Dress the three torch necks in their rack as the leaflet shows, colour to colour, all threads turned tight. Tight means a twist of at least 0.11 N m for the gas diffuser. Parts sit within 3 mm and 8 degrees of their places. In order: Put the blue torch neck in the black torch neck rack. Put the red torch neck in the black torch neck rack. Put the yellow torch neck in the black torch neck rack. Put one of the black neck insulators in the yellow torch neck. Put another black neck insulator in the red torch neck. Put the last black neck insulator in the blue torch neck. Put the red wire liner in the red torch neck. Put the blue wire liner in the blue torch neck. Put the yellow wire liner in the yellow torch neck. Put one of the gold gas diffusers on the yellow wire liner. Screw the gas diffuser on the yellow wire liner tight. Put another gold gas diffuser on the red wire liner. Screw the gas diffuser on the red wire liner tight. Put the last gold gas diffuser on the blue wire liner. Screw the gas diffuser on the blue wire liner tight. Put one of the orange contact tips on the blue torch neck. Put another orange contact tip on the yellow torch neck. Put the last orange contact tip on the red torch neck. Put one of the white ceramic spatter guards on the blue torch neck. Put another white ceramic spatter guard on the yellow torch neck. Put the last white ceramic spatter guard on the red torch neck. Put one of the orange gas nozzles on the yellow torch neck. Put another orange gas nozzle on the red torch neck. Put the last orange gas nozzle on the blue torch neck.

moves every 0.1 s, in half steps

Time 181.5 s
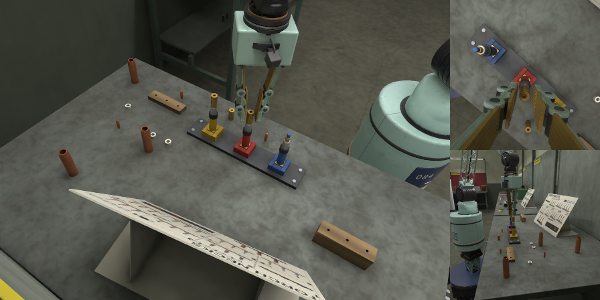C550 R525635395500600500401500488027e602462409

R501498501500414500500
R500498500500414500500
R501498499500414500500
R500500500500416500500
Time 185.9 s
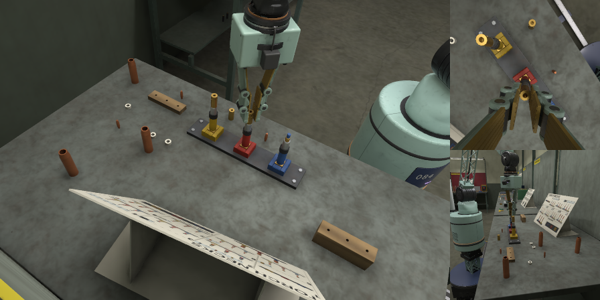C550 R525635396500600500599500516017e602462409

R500500500500586500500
R500500500500586500500
R500500500500586500500
R500500500500586500500
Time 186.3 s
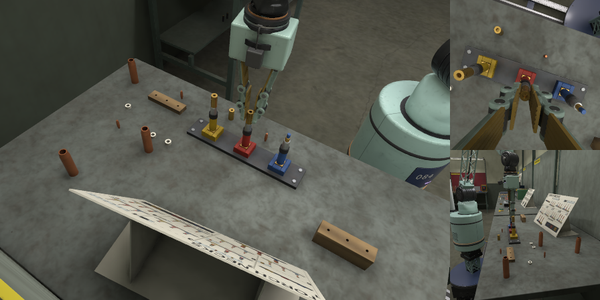C550 R525635396500600500590500456017e602462409

R500500500500586500500
R501500499500586500500
R500500497500586500500
R500500497500578500500
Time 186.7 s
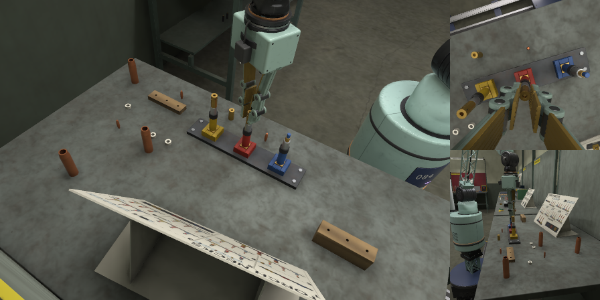C550 R525635395500600500549500413017e602462409

R500500500500550500500
hold
hold
R500500500500500500515
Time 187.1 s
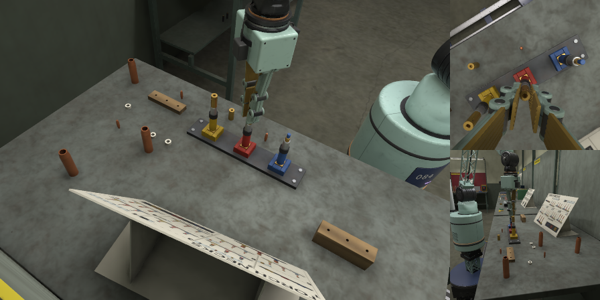C550 R525635395500600500535500406017e602462409

hold
hold
hold
hold
hold
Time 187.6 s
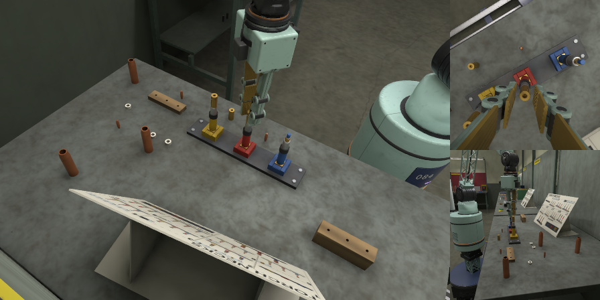C550 R525635395500600500535500406032e602462409

R500472500
R498444504
R495428521500490500500
R486440542500478500504
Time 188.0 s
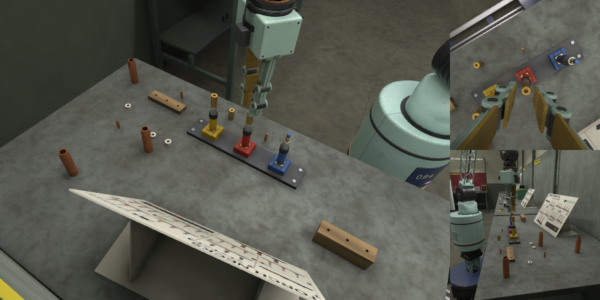C550 R525626397499600500538500407032e609459411

R479474567500462497500
R477512582500450497500
R474552582501444499500
R480572574503442500500
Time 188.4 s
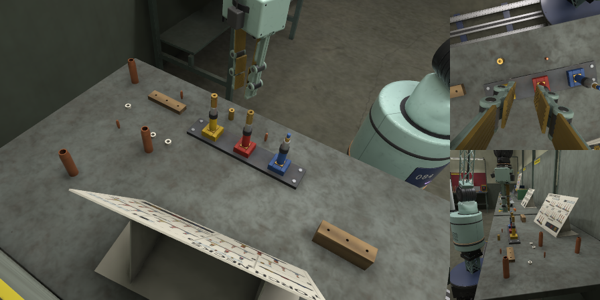C550 R520626411501600498565498424036e605460418

R485584564504442502500
R485590561503442503500
R488588559503442503504
R488586553503444503500
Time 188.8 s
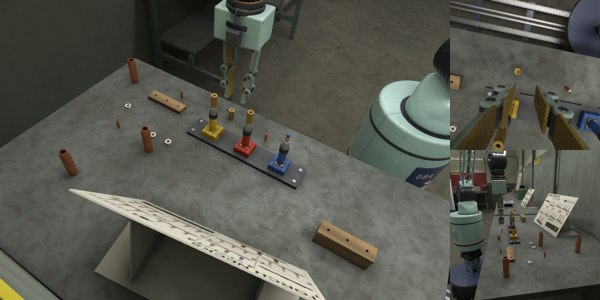C550 R517643424501600498590498456036e591467423

R489576536503456503500
R493562522503472503500
R497538511503486503497
R500520503
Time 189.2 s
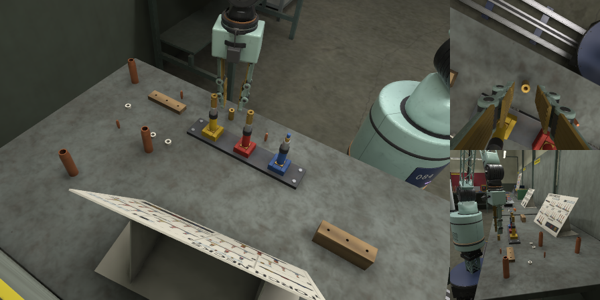C550 R515656430501600499598499478040e581474427

hold
hold
hold
hold
